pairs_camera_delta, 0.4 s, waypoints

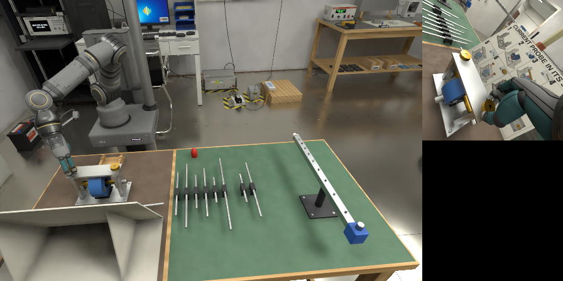R -435 88 743, 3 80 60, 50 51 -70, 20, tips 11 22 104, 18 54 105, 3 55 104. Base. Camera 637, -2 -80 -60

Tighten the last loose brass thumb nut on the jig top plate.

position x=+0 y=+1 z=-1 rotation rx=+1.2 ry=+41.1 rz=+31.1 grip=-15 thumb thumb_x=+3 thumb_y=+9 thumb_z=-2 index index_x=-1 index_y=-7 index_z=-2 middle middle_x=+0 middle_y=-2 middle_z=-1 | base forward=+0 left=+0 turn_left=+0.0
